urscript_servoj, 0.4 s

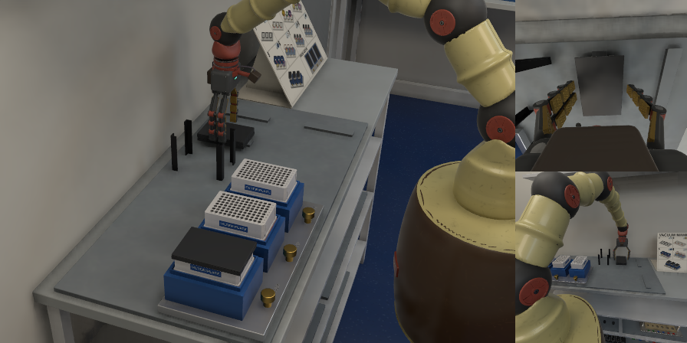R joints 34 42 24 62 0 52 -20, 634 -410 910, 0 0 -100, -24 -97 0, 105. Torso joints 262. Base. Camera 443 1133 1752, 5 -84 -53, -100 -8 3
servoj([0.5972, 0.7337, 0.4164, 1.0806, -0.0027, 0.9045, -0.3499])
rq_move(51)
set_torso([0.262])
set_base([0.000, 0.000, 0.0000])

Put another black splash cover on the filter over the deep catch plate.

servoj([0.5976, 0.7375, 0.4163, 1.0784, -0.0022, 0.9047, -0.3505])
rq_move(96)
set_base([0.000, 0.000, 0.0001])
